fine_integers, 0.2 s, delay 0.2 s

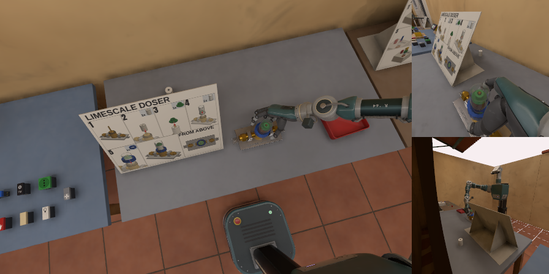R 509 -12 79, -30 46 -84, 84 54 0, 73, tips 15 3 124, 24 91 125, 6 91 126, -10 40 66, -21 39 60. Base. Camera 324 248 832, 27 -5 -96, -24 -97 -1
50882,-1203,7854,-12459,-22905,-3726,7333,1458,257,12444,2408,9089,12526,610,9091,12568,-968,4007,6631,-2092,3871,5990,0,0,0

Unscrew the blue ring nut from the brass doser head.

50881,-1131,7976,-15991,-20955,-4805,7380,1464,265,12446,2402,9118,12514,605,9170,12568,-977,4065,6559,-2070,3860,5995,7,-7,0
